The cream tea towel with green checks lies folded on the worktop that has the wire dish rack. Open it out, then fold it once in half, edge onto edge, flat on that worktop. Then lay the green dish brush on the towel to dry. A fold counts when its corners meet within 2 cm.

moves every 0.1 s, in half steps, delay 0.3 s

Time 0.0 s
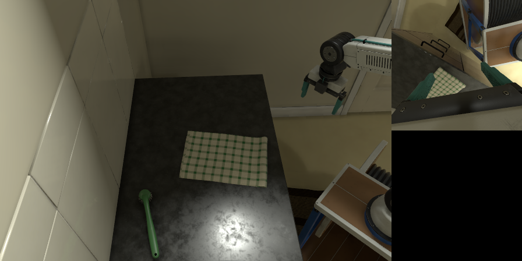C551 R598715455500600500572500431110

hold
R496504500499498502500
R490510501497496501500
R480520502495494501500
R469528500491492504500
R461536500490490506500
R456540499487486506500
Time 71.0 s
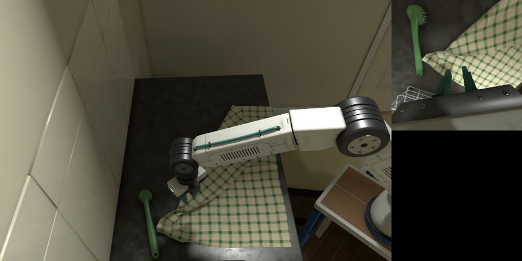C551 R488745384500600500578500562026

R500500500
hold
R502498501500500500530
R507498504500504500500
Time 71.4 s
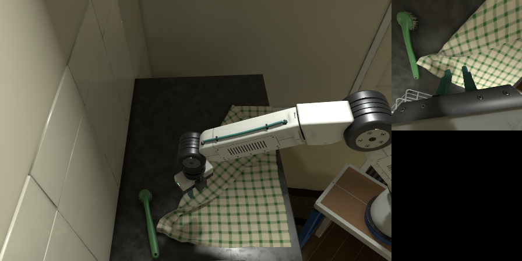C551 R490745385500600500580500559026

R513498510500510500500
R523500521500516500500
R532500533500522500500
R536500540500528500500
R541500545500532500500
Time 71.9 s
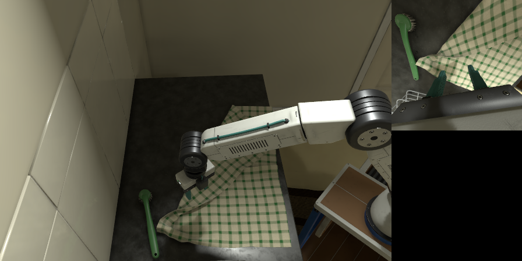C551 R493745388500600500585500553056

R547502546501534498500
R549500548501534498500
R547502546500534500500
R548502545500534500500
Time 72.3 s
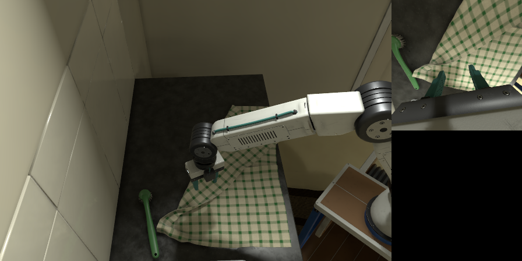C551 R501745396500600500594500535056

R546500544501534498500
R546500544501534498500
R546502544500534500500
R546502544500532500500
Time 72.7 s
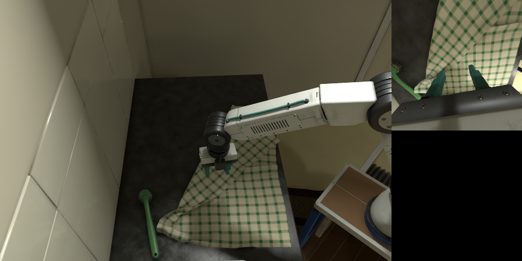C551 R512745406500600500600500509056

R547502542501534498500
R546504539503534499500
R545504538502534501500
R546504539500534500500
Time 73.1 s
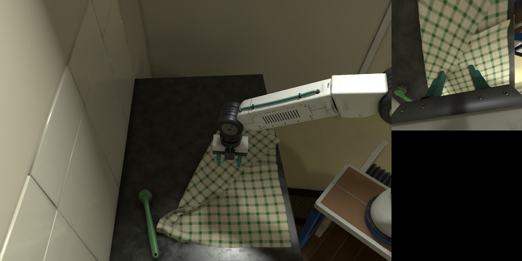C551 R522745416500600500599500483056

R543506542500534500500
R542508543500532500500
R542510543501532498500
R543508542501534498500
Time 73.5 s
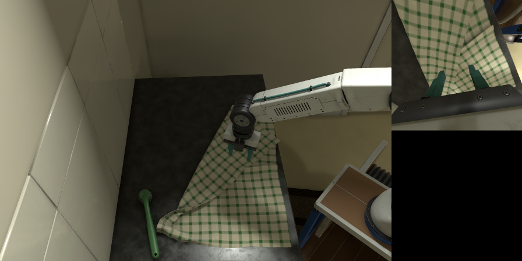C551 R532747425500600500591500458056

R544504540499534502500
R545504538498534503500
R546510537499534502500
R547516535499534502500
